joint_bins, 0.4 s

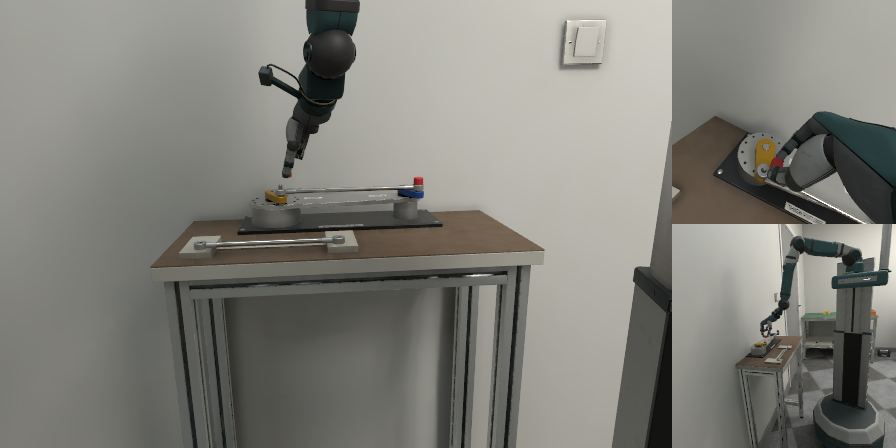R joints 53 70 98 -29 30, 432 -445 969, 32 8 -94, 23 -97 0, 5, tips 15 31 124, 16 59 125, 7 44 63. Torso joints 936. Base. Camera 154 378 1083, 22 -94 -25, -98 -22 -2

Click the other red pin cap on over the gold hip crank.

126 132 124 128 130 0 128 128 128 128 128 128 128 128 128 128 128 128 128
